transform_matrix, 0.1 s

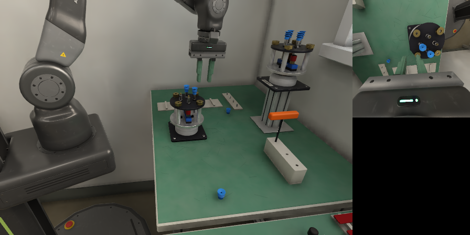R 516 -61 1019, -4 1 -100, -93 37 4, 25. Base. Camera 119 -612 1259, 40 76 -51, 88 -47 -1
matrix: -0.369 -0.929 -0.040 0.516 -0.929 0.369 0.010 -0.061 0.005 0.041 -0.999 1.019; gripper: 0.025
base: 0.000 0.000 0.000

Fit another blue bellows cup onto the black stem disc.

matrix: -0.369 -0.929 -0.029 0.571 -0.929 0.369 0.009 -0.050 0.003 0.030 -1.000 0.993; gripper: 0.031
